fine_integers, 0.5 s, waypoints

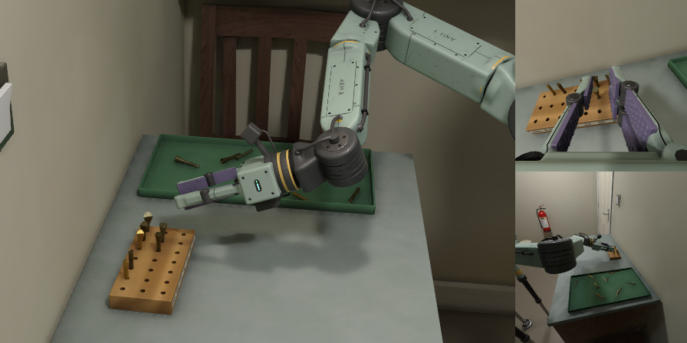R 793 129 102, 93 -1 -36, -10 -97 -22, 22. Base. Camera 635 1270 790, 4 -87 -49, -100 -7 4
79348,12879,10178,-24718,3181,-16938,2193,0,0,0

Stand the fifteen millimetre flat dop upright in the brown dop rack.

73937,3933,10239,-26613,7598,-10256,2193,12,-3,-2
